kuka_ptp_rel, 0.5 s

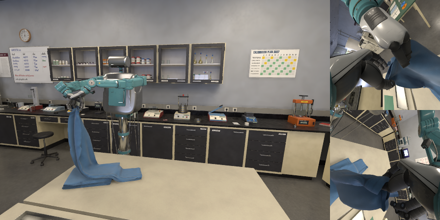R joints 76 21 -72 54 114 -73 -104, 560 -72 553, 34 25 -91, -52 86 4, 1, tips 15 36 125, 22 52 126, 5 53 127. L joints 84 4 -84 55 73 -50 -11, 612 -37 574, 25 10 -96, -51 86 -4, 47, tips 15 -15 124, 21 -77 125, 4 -78 125. Torso joints 687. Base. Camera 1535 862 778, -96 -23 -18, -24 97 1

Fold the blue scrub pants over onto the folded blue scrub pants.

R: PTP_REL {A1 0.00, A2 -0.26, A3 0.05, A4 -0.66, A5 0.03, A6 -0.16, A7 -0.39}
R: GRIP(0.0)
L: PTP_REL {A1 2.47, A2 0.51, A3 1.75, A4 0.56, A5 1.34, A6 -3.01, A7 -0.62}
L: GRIP(46.9)
